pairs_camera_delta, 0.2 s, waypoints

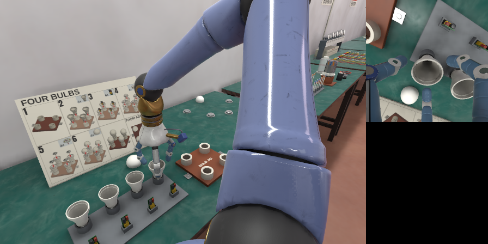R -84 132 632, 2 88 47, -76 31 -57, 72, tips 0 -44 146, 38 21 146, -38 22 146. Base. Camera 491, -2 -88 -47

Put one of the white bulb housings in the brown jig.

position x=+0 y=+1 z=+1 rotation rx=+0.1 ry=+0.0 rz=+0.0 grip=+1 thumb thumb_x=+0 thumb_y=+0 thumb_z=+0 index index_x=+0 index_y=+0 index_z=+0 middle middle_x=+0 middle_y=+0 middle_z=+0
